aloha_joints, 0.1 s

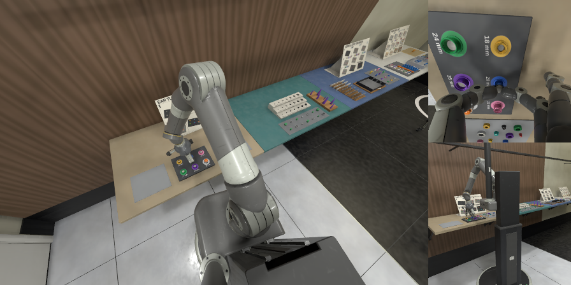R joints -12 44 16 113 -52 38 41, 513 161 39, 5 -18 -98, 98 19 1, 6, tips 0 -16 158, 30 98 175, 0 13 160, -30 95 177. Torso joints 862. Base. Camera 9 137 870, 55 -16 -82, -28 -96 0
[-0.209, 0.772, 0.279, 1.975, -0.914, 0.668, 0.714, 0.04, 0.000, -0.016, 0.158, 0.030, 0.098, 0.175, 0.000, 0.013, 0.160, -0.030, 0.095, 0.177, 0.862, 0.000, 0.000, 0.000]

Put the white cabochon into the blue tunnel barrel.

[-0.075, 0.770, 0.357, 2.005, -0.844, 0.572, 0.634, 0.00, 0.000, -0.012, 0.156, 0.030, 0.098, 0.175, 0.000, 0.007, 0.157, -0.030, 0.094, 0.177, 0.862, 0.000, 0.000, 0.000]
